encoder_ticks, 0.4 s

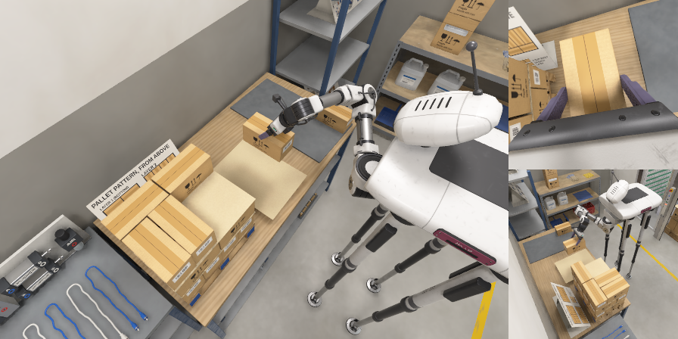R joints 62 106 -54 128 -88 96 71, 661 37 1222, 57 -1 -82, -1 -100 0, 95. Torso joints 686. Base. Camera 239 700 2081, 34 -45 -83, -80 -60 0
2749,3255,1432,3502,1044,3142,2852,95,686,0,0,2048

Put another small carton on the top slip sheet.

2589,3368,1445,3458,1108,3185,3000,90,687,0,0,2048
